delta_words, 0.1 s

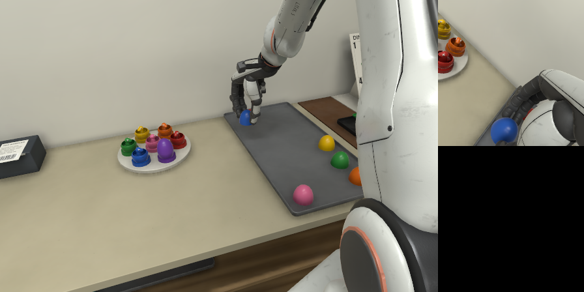R 65 415 810, 0 100 1, -47 0 88, 37, tips 21 34 177, 33 94 178, 9 92 178, -14 58 84, -30 58 76. Base. Camera 521, -3 55 84, 100 6 0

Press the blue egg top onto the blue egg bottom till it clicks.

R left 2 up 2 near 2 tipaway 0 close 15t501511497i499493498m500495498r500501497l500501497 B500500500
